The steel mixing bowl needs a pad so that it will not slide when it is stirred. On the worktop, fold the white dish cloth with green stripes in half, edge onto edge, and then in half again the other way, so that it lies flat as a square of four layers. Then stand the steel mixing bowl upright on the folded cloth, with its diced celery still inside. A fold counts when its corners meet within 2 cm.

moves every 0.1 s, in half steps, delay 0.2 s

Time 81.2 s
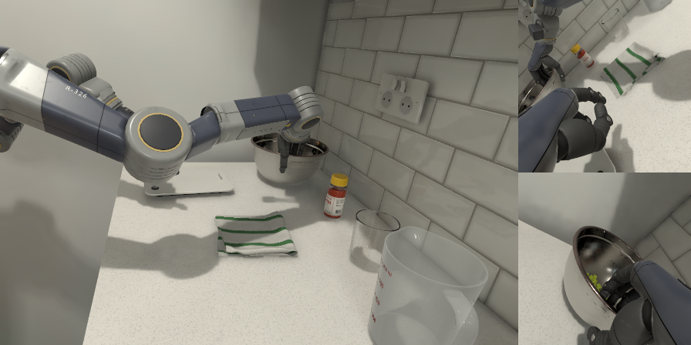C521 R523568449502597526505474596033t515522624i521570625m504570625r487569622l472573609e465537363 L447567411516599501401516497000t533422595i529390621m505460564r490463559l478463555e350560436

Rt500504500i500495500m500495500r500494500l500495500
Rt500504500i500495500m500495500r500494500l500495500
Rt500504500i500495500m500495500r500494500l500495500
Rt500504500i500495500m500495500r500494500l500494500
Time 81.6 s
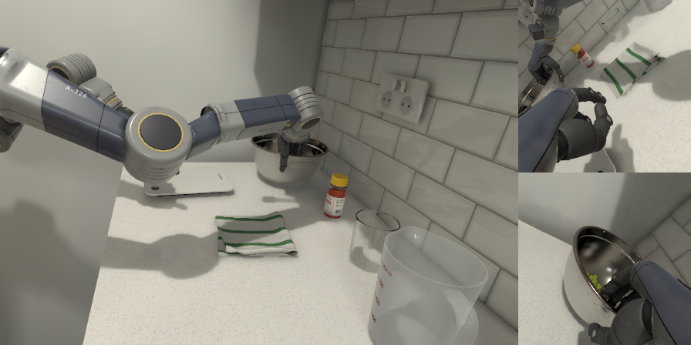C521 R523568449502597526505474596024t515526624i521565625m504565625r487562622l472567609e465537363 L447567411516599501401516497000t533422595i529390621m505460564r490463559l478463555e350560436

Rt500505500i500495500m500495500r500494500l501494500
Rt500505500i500495500m500495500r500494499l501494500
Rt500505500i500495500m500495500r500495499l500494500
Rt500505500i500494500m500495500l500495500
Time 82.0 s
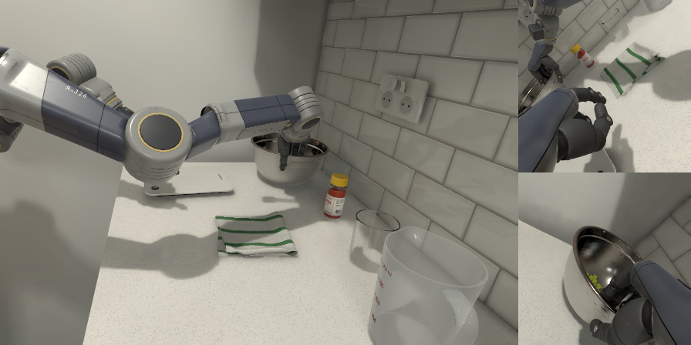C521 R523568449502597526505474596011t515532624i521558626m504558625r487554622l473559609e465537363 L447567411516599501401516497000t533422595i529390621m505460564r490463559l478463555e350560436

Rt499505500i500494500m500495500r501500500l500496500
Rt499505500m500496500r500501500
Rt500507498i500494498m500499499r500499500
Rt502522491i499486494m501496497r500497499l501498499
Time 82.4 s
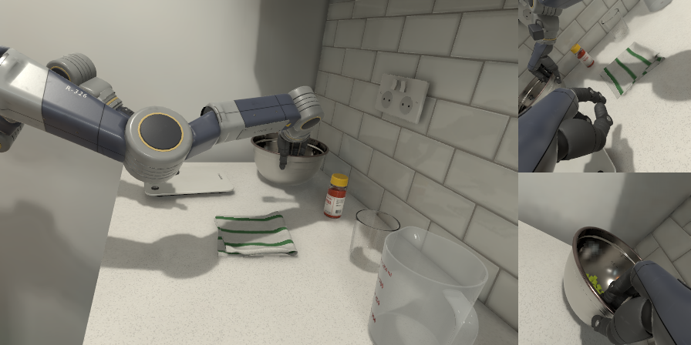C521 R523568450502597526505474596001t515536625i521553627m504552625r488553622l472554610e465537363 L447567411516599501401516497000t533422595i529390621m505460564r490463559l478463555e350560436

Rt505535481i498479489m501492495r501495498l501497499
Rt505538478i498477488m501491495r501495498
Rt505538478i498475487m500491495
Rl500497499
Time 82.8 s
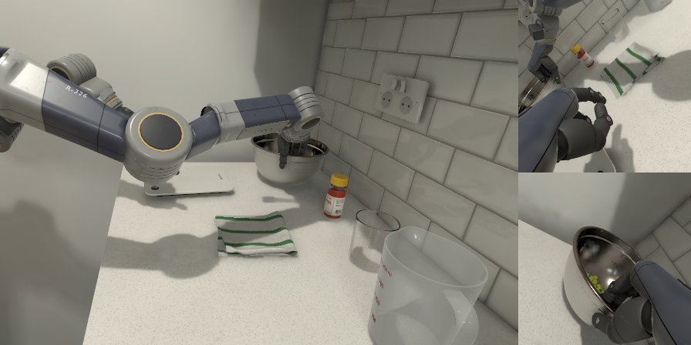C521 R523568449502597526505474597000t517539624i522553626m505550624r488551621l473553609e465537363 L447567411516599501401516497000t533422595i529390621m505460564r490463559l478463555e350560436

Rt504537479
R496496499
R497486497508500501500
R496476492517500500500
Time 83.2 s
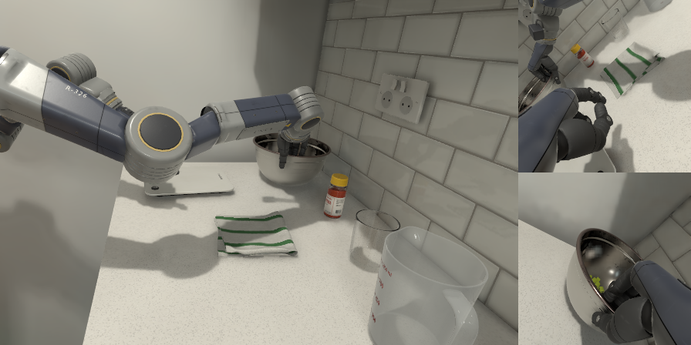C521 R523568449502597526505474597000t517540624i520553626m503550624r488550621l473552609e465537363 L447567411516599501401516497000t533422595i529390621m505460564r490463559l478463555e350560436

R494466483520500499500e499514470
R490458470517500500500
R488452453511498500500
R485452437507494498500t502537479i498473486m502492496
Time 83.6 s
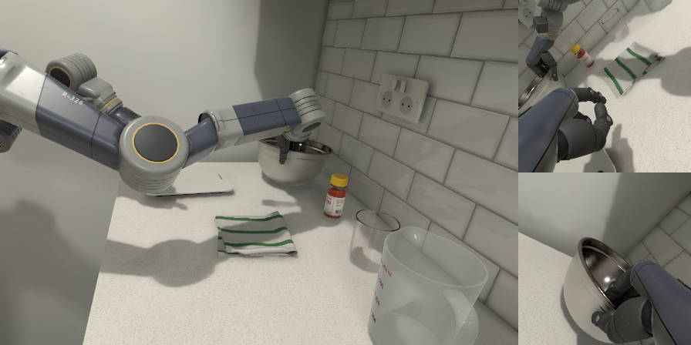C521 R523564447501593536504464593000t517540624i520553626m503549623r488549621l473552609e464539359 L447567411516599500401516497000t533422595i529390621m505460564r490463559l478463555e350560436

R483458425503492499500
R482464416502490501500
R480470411502490501500e494502448
R481474409503490499500e491502445
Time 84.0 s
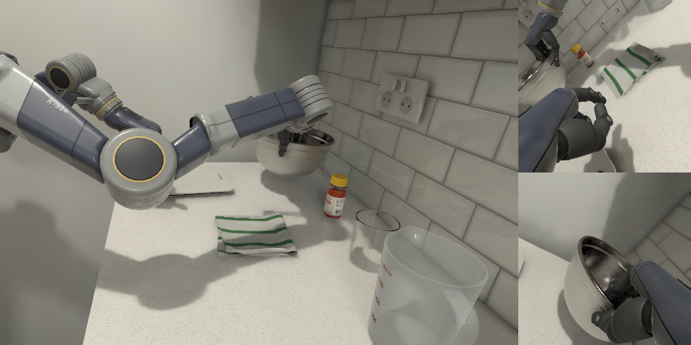C521 R520555434500592538500462592000t518540624i521553626m505549624r488549621l473552609e464541349 L447567411516599500401516497000t533422595i529390621m505460564r490463559l478463555e350560436

R481480409503490499500
R479484409502490501500
R479486409502490501500
R481488409502490501500
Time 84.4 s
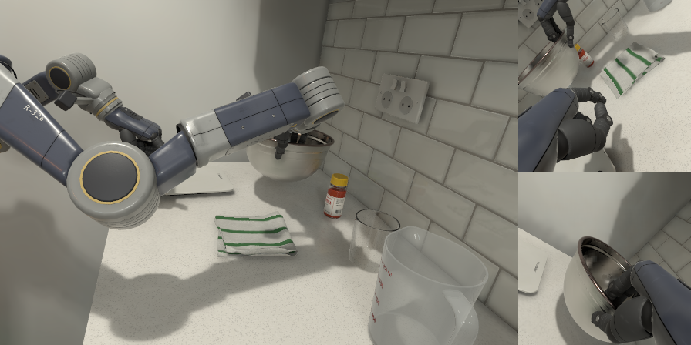C521 R516551414498592539494461592000t518540624i521553626m505549624r488549621l473552609e461542337 L447567411516599500401516497000t533422595i529390621m505460564r490463559l478463555e350560437

R481492409502490501500t501537479m500493496e486498458
R479496409502490501500e484498458
R479500409502490501500e482502463
R480506411503490499500e482504468
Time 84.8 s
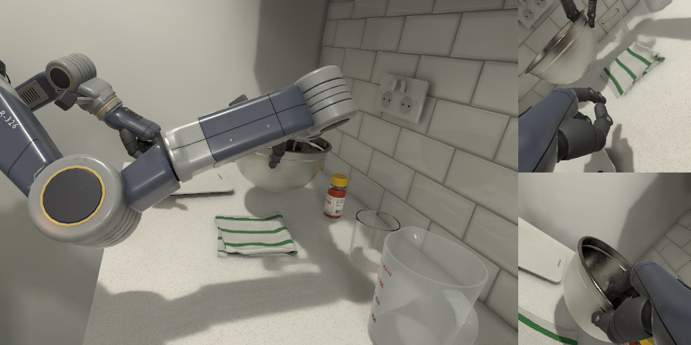C521 R512549392494592538487461591000t518540624i521553626m505549624r488549621l473552609e456543325 L447567411516599500401516497000t533422595i529390621m505460564r490463559l478463555e350560437

R483512419503492499500e483504472
R484518430502494501500e483506477
R484522445t500536479l501498499e485510484
R487526461e486510486
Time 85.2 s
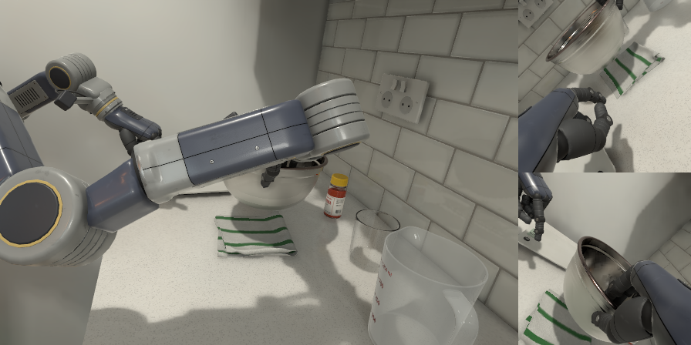C521 R508552374492592538482461590000t518540624i521553626m505549624r488549621l473552609e452545318 L447567411516599500401516497000t533422595i529390621m505460564r490463559l478463555e350560437

R491524478
R493520489
R495510496
hold
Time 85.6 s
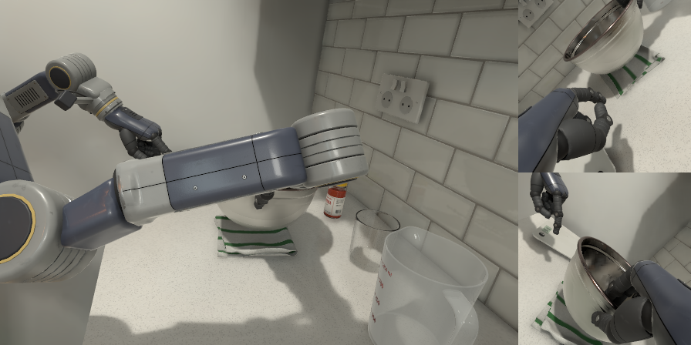C521 R506558369492592538481461590000t517540624i521553626m505549624r488549621l473552609e449547316 L447567411516599501401516497000t533422595i529390621m505460564r490463559l478463555e350560437

R496496499503498499500
hold
hold
hold
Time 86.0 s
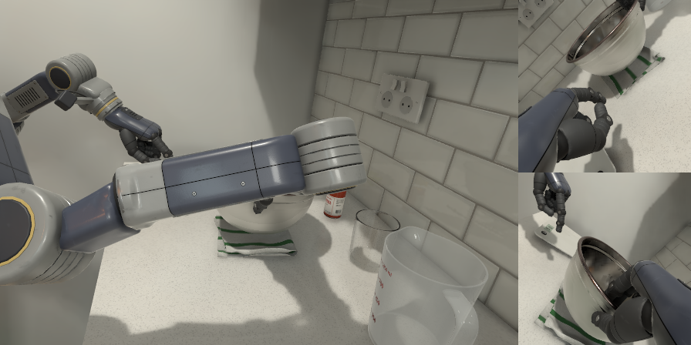C521 R506559369492592538481461590000t517540624i521553626m505549624r488549621l473552609e449547316 L447567411516599501401516497000t533422595i529390621m505460564r490463559l478463555e350560437

hold
hold
Rt499536479
R496498500504500500500
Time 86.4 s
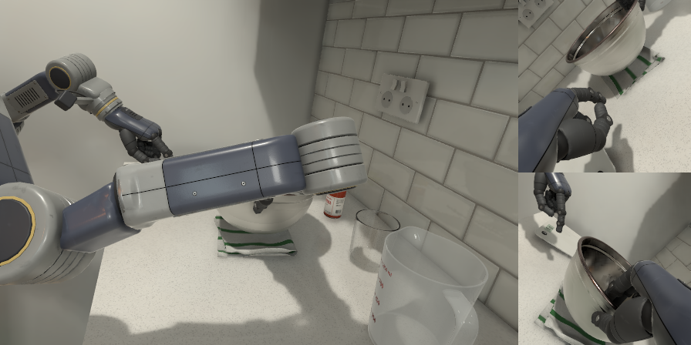C521 R506559369492592538480461590000t517540624i521553626m505549624r488549621l473552609e449547316 L447567411516599501401516497000t533422595i529390621m505460564r490463559l478463555e350560437

R492502499506500496500
R488506498507500494500
R487510495508500495500
R489514496508500495500
R488516498507502494500
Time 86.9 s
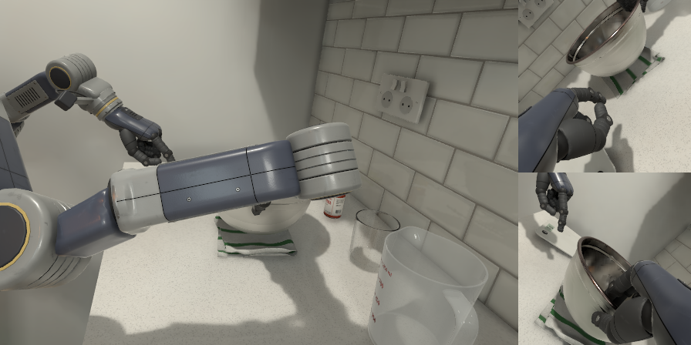C521 R505561369494591540479459589000t517540624i521553626m505549624r488549621l473552609e446551316 L447567411516599501401516497000t533422595i529390621m505460564r490463559l478463555e350560437

R490516498506500496500
R494514498
R496510499503500499500
R496506500
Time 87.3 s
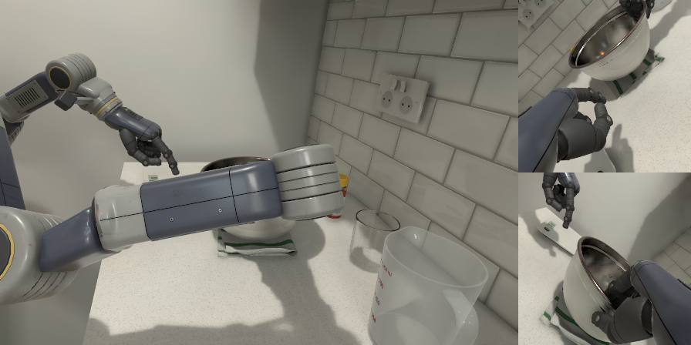C521 R504565368497590543478457588000t517540624i521553626m505549624r488549621l473552609e443554316 L447567411516599501401516497000t533422595i529390621m505460564r490463559l478463555e350560437

R496504499t498536479i497472485
R496502499
R496500499
R496498499
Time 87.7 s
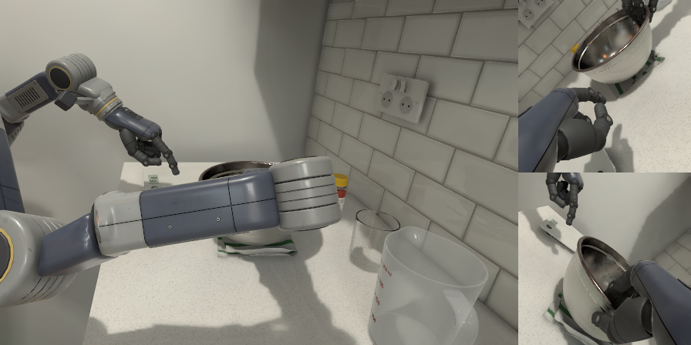C521 R504567368497590543478457588000t517539624i521553626m505549624r488549621l473552609e443555316 L447567411516599501401516497000t533422595i529390621m505460564r490463559l478463555e350560437

hold
hold
hold
hold
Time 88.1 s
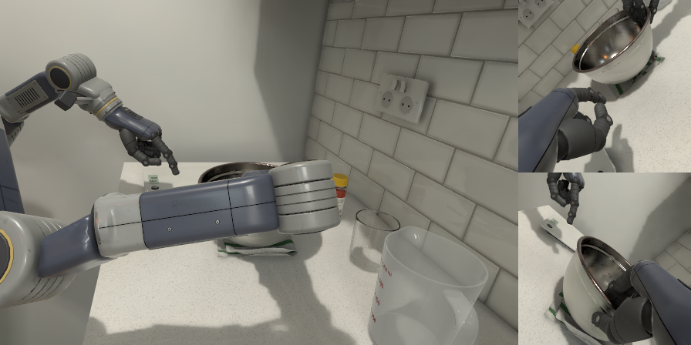C521 R504568368497590543478457588000t517539624i521553626m505549624r488549621l473552609e443555316 L447567411516599501401516497000t533422595i529390621m505460564r490463559l478463555e350560437

hold
R496498499500500500500t498519492i499485494m500496498r500499500l501499500
Rt500501500i500499500m500499500r500499500l500499500
Rt500499500i499501500m500502500r500502500l500502500
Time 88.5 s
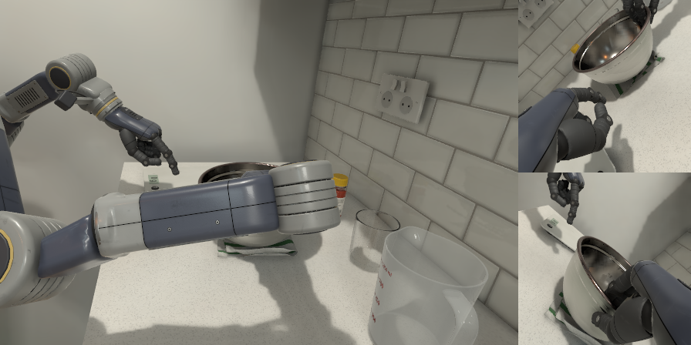C521 R504568368497590543478458588000t517539624i522553626m505549624r488549621l473552609e443555316 L447567411516599501401516497000t533422595i529390621m505460564r490463559l478463555e350560437

Rt499498500i499503500m500503500r500503500l500501499
Rt499498499i500505500m500504500r500505500l499505500
Rt499493499i500510499m500509500r500511500l499509500
Rt498485500i499516498m500513500r500516500l498517501
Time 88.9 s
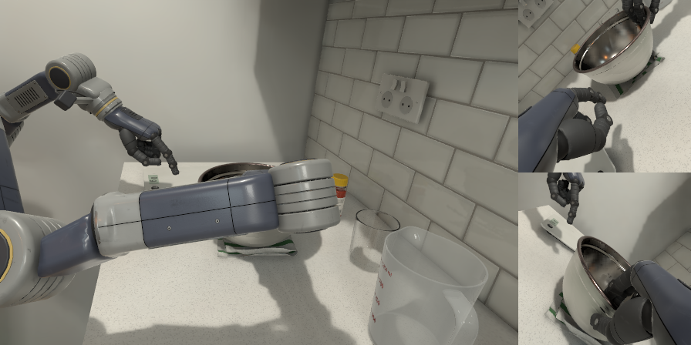C521 R504568368497590543478457588004t517536624i522557627m505552624r488552621l474555609e443555316 L447567411516599501401516497000t533422595i529390621m505460564r490463559l478463555e350560437

Rt498480501i499519499m500517501r500518501l499520501
Rt499486501i500513500m499516501l500514500
Rm499512501r500510500l501509499
Ri500501500r500506500
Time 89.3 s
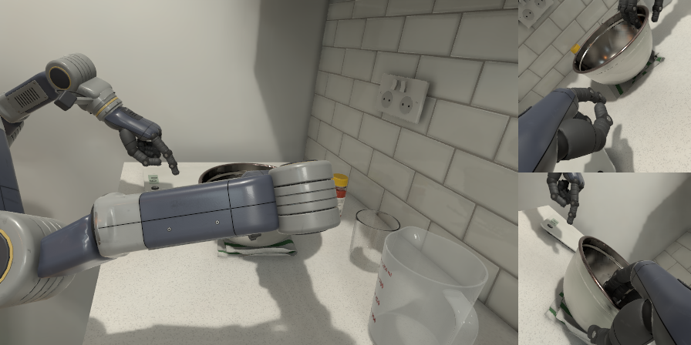C521 R504568368497590543478457588042t515517624i521577625m505571625r488572622l472576610e443555316 L447567411516599501401516497000t533422595i529390621m505460564r490463559l478463555e350560437

Rr500504500
hold
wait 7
R498492499
R497480497
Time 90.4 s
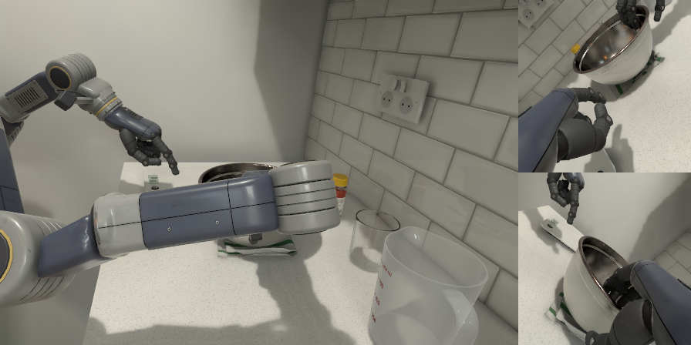C521 R504568368497590543478457588047t515515625i521578625m504577625r488578622l473580609e443555316 L447567411516599501401516497000t533422595i529390621m505460564r490463559l478463555e350560437

R498462493
R500444489
R499428487e518464486
R499418485e521456484
